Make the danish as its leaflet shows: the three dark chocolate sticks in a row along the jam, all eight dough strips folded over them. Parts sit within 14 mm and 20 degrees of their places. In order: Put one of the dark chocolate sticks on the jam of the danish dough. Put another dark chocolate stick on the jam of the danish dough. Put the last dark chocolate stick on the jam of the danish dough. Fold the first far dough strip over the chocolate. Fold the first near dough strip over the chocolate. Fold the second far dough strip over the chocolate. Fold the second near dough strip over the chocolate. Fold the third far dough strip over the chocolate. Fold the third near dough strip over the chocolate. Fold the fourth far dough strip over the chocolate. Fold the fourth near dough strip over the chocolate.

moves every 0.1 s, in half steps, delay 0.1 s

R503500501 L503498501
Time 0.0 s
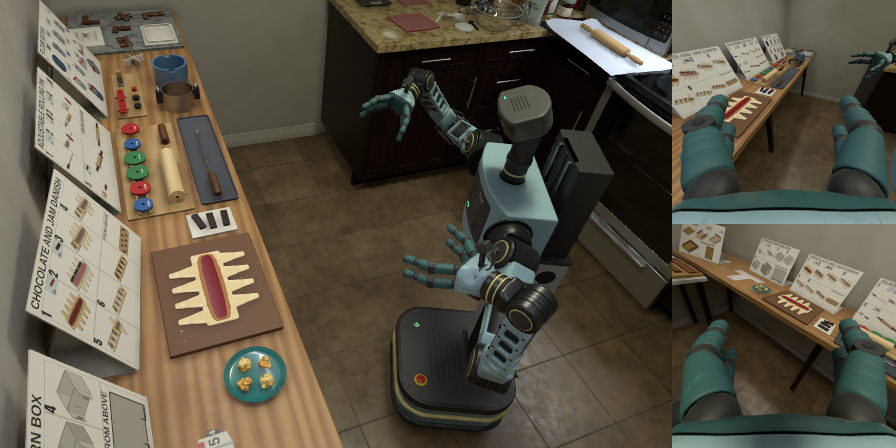C544 R548705577445521419417478551112t519434631i519566631m481566631r481434631e622750647 L561685429432516572573498569112t519566631i519434631m481434631r481566631e605750405

R503496501 L503496501
R503486501e500488500 L503486501e500488500
R503472501e500474500 L503474501e500474500
R503458501e500458500 L503458501e500458500
R503444501e499444503 L503444501e501446497
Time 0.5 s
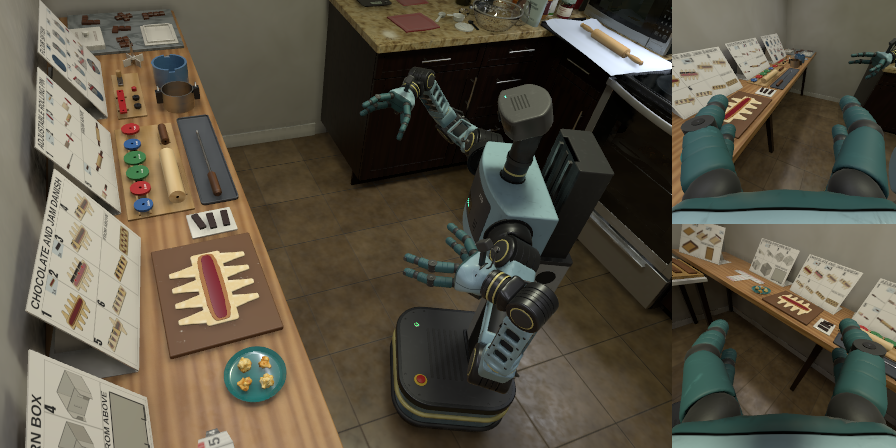C544 R548704577445521419417478551112t519434631i519566631m481566631r481434631e622749647 L561684429432516572573498569112t519566631i519434631m481434631r481566631e605748405

R503436501e497436504 L503436501e503438496
R503434501e497434504 L503434501e503436496
R503438501e499438503 L503438501e501440497
R501444502e500446500 L503444501e500446500
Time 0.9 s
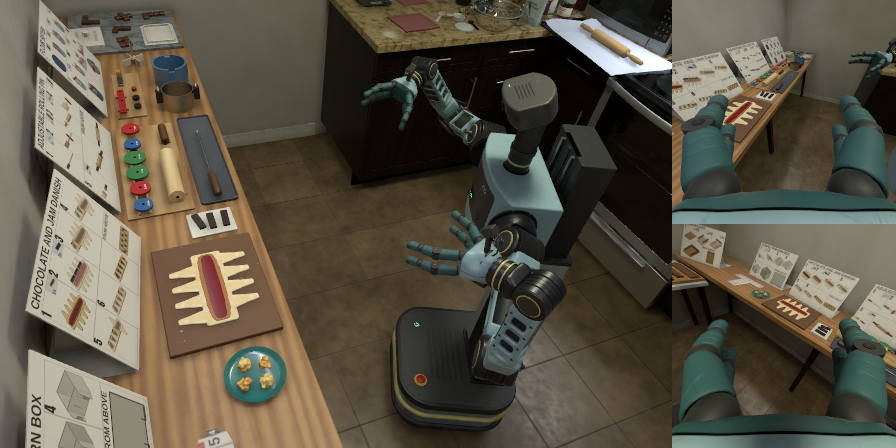C544 R548695577445521419417478551112t519434631i519566631m481566631r481434631e621739648 L561675430433516572573498569112t519566631i519434631m481434631r481566631e606739404

R500446500e500446500 L503444501e500446500
R502444499e500446500 L503444501e500444500
R503446501e502446499 L503444501e498446501
R503446501e502446499 L503444501e498446501
